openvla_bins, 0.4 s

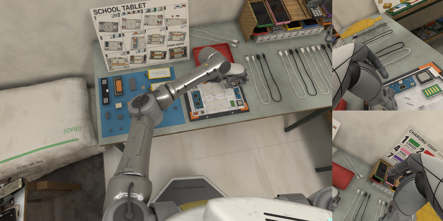R 436 -255 618, 1 36 93, -6 -93 36, 104, tips 9 -10 133, 25 112 135, 7 113 135, -11 113 131. L 328 -113 1019, 22 55 81, -96 25 9, 12, tips 16 -31 122, 18 -71 124, 7 -47 80, -11 -44 71. Base. Camera 956, -1 -36 -93

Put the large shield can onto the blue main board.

128 128 128 128 128 128 255 128 128 128 128 128 128 128 128 128 128 128 128 106 130 124 128 127 128 39 128 130 128 128 125 128 128 128 128 128 128 128 128 128 128
